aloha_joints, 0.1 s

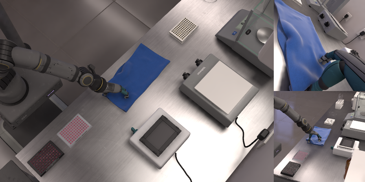R joints -15 18 25 119 127 -8 -131, 416 293 914, 4 2 -100, 79 61 4, 79, tips 11 -8 104, 18 83 105, 3 85 104. Torso joints 533. Camera 862 -77 2295, -26 30 -92, 74 67 1
[-0.258, 0.311, 0.437, 2.082, 2.209, -0.138, -2.286, 0.98, 0.011, -0.008, 0.104, 0.018, 0.083, 0.105, 0.003, 0.085, 0.104, 0.533]

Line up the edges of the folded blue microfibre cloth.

[-0.305, 0.312, 0.372, 2.110, 2.164, -0.104, -2.238, 1.00, 0.013, -0.026, 0.094, 0.018, 0.103, 0.095, 0.003, 0.103, 0.096, 0.532]
